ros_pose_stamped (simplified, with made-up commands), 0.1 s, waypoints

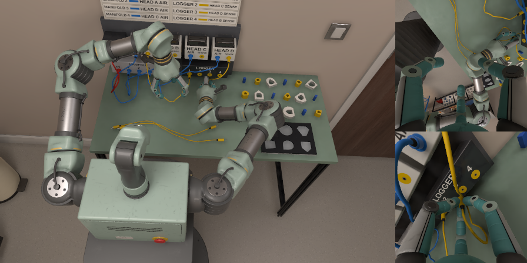R 681 -207 942, 97 -4 -26, -26 -15 -95, 7, tips 0 -11 146, 11 6 146, -9 5 146. L 436 -68 1169, 0 -18 -98, 100 0 0, 74, tips 0 45 146, 39 -23 147, -39 -23 146. Base. Camera -284 -134 2035, 53 -3 -85, 2 -100 5
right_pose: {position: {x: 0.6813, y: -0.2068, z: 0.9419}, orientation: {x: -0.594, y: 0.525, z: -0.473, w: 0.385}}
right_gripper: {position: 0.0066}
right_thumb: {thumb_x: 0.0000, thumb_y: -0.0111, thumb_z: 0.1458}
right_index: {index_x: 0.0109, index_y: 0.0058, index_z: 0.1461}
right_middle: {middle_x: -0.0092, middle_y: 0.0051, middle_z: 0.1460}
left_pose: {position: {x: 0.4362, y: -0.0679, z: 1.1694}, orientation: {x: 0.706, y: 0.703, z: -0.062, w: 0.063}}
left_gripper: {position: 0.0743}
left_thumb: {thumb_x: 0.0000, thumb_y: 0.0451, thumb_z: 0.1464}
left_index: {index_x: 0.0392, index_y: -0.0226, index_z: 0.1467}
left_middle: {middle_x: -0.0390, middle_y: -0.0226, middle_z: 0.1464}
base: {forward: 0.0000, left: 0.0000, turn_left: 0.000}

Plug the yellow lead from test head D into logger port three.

right_pose: {position: {x: 0.6851, y: -0.2007, z: 0.9499}, orientation: {x: -0.640, y: 0.461, z: -0.538, w: 0.297}}
right_gripper: {position: 0.0000}
right_thumb: {thumb_x: 0.0000, thumb_y: -0.0021, thumb_z: 0.1409}
right_index: {index_x: -0.0021, index_y: -0.0010, index_z: 0.1383}
right_middle: {middle_x: 0.0037, middle_y: -0.0017, middle_z: 0.1382}
left_pose: {position: {x: 0.4369, y: -0.0678, z: 1.1700}, orientation: {x: 0.706, y: 0.703, z: -0.065, w: 0.060}}
left_gripper: {position: 0.0746}
left_thumb: {thumb_x: 0.0000, thumb_y: 0.0452, thumb_z: 0.1464}
left_index: {index_x: 0.0391, index_y: -0.0224, index_z: 0.1471}
left_middle: {middle_x: -0.0400, middle_y: -0.0228, middle_z: 0.1468}
base: {forward: 0.0001, left: 0.0005, turn_left: 0.000}
